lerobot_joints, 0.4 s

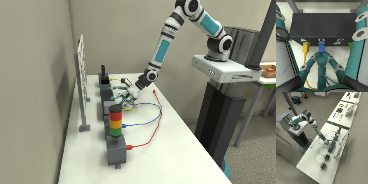R joints -9 50 110 15 -24 137, 701 76 54, 70 0 -72, -58 -59 -56, 89, tips 0 -125 122, 111 -36 130, 3 11 148, 12 -17 93, -13 1 148. Torso joints 795. Base. Camera 838 958 597, -23 -86 -46, -97 24 5
{"j1.pos": -8.9, "j2.pos": 49.8, "j3.pos": 109.8, "j4.pos": 14.6, "j5.pos": -24.0, "j6.pos": 137.0, "grip.pos": 56, "thumb_x.pos": 0.0, "thumb_y.pos": -125.3, "thumb_z.pos": 122.1, "index_x.pos": 111.5, "index_y.pos": -36.5, "index_z.pos": 129.7, "middle_x.pos": 2.8, "middle_y.pos": 11.1, "middle_z.pos": 147.8, "ring_x.pos": 12.1, "ring_y.pos": -17.1, "ring_z.pos": 93.1, "little_x.pos": -12.5, "little_y.pos": 0.6, "little_z.pos": 148.0, "t1.pos": 795.0, "forward.pos": 0.0, "left.pos": 0.0, "turn_left.pos": 0.0}

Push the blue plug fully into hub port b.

{"j1.pos": -8.9, "j2.pos": 50.0, "j3.pos": 109.7, "j4.pos": 14.3, "j5.pos": -25.0, "j6.pos": 137.2, "grip.pos": 54, "thumb_x.pos": 0.0, "thumb_y.pos": -125.3, "thumb_z.pos": 122.1, "index_x.pos": 111.7, "index_y.pos": -36.6, "index_z.pos": 129.5, "middle_x.pos": 2.9, "middle_y.pos": -4.5, "middle_z.pos": 141.2, "ring_x.pos": 11.8, "ring_y.pos": -16.6, "ring_z.pos": 93.5, "little_x.pos": 2.0, "little_y.pos": -4.4, "little_z.pos": 141.5, "t1.pos": 795.0, "forward.pos": -0.1, "left.pos": -0.1, "turn_left.pos": 0.0}
